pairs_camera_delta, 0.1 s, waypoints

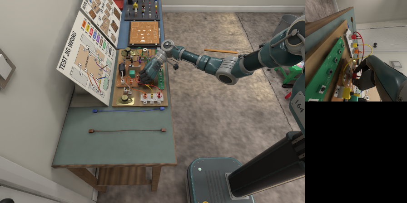R -66 -107 960, -76 41 50, -9 70 -71, 3, tips 12 34 124, 16 59 126, 6 45 62, -11 43 56, -22 42 51. Base. Camera 1550, 1 -57 -82

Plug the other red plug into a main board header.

position x=+1 y=+2 z=+3 rotation rx=+0.2 ry=+0.3 rz=-0.2 grip=-3 thumb thumb_x=+7 thumb_y=+16 thumb_z=-5 index index_x=+3 index_y=-18 index_z=-7 middle middle_x=+0 middle_y=+0 middle_z=+0 ring ring_x=+0 ring_y=+0 ring_z=+0 little little_x=+1 little_y=-1 little_z=+1 | base forward=+0 left=-1 turn_left=+0.0
